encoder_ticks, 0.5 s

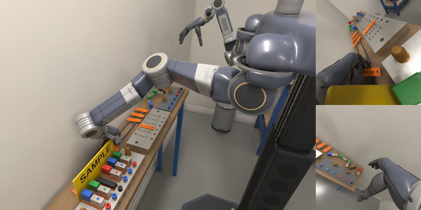R joints 78 69 -29 106 71 -115 3, 375 -434 324, 0 0 -100, 100 0 0, 96, tips 15 -12 123, 21 106 124, 4 106 125, -13 107 122, -28 104 102. L joints -17 81 122 56 -68 -82 -145, 557 161 -16, 13 -2 -99, 5 100 -1, 19, tips 16 -20 106, 17 -66 108, 6 -43 74, -10 -41 66, -22 -39 59. Torso joints 680. Base. Camera 156 661 581, 30 -80 -52, -93 -36 2
2940,2834,1720,3252,2857,736,2083,96,15,-12,123,21,106,124,4,106,125,-13,107,122,-28,104,102,1852,2966,3432,2682,1273,1110,395,19,16,-20,106,17,-66,108,6,-43,74,-10,-41,66,-22,-39,59,680,0,0,2048

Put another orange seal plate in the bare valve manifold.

2940,2834,1720,3252,2857,736,2083,96,15,-12,123,21,106,124,4,106,125,-13,107,122,-28,104,102,1853,2965,3432,2682,1273,1111,395,17,16,-19,106,18,-58,108,6,-43,74,-10,-41,66,-22,-39,59,680,0,0,2048
